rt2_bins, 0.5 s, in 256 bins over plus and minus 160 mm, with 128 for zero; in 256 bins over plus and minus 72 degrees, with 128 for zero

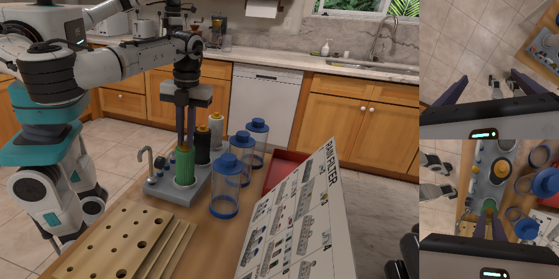R 473 -303 175, -1 0 -100, 91 -41 -1, 15. L 460 252 295, 0 0 -100, 21 -98 0, 128. Base. Camera 422 -960 536, 16 87 -47, 99 -15 5

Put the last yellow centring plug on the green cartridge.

0 128 128 128 128 128 128 183 128 128 128 128 128 128 0 128 128 128
